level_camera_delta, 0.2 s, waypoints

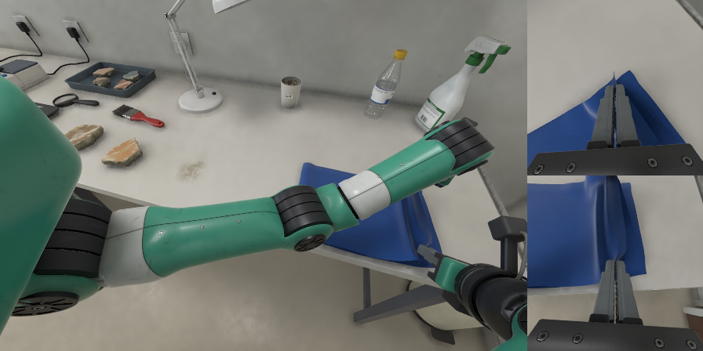R 310 394 141, 26 76 60, 92 0 -39, 2. L 364 394 322, 40 80 44, 74 -1 -67, 2. Base. Head 80 50. Camera 558, 0 77 64, 100 0 0

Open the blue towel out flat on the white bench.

R484483505500498500498 L483483505500498501498 B500500500
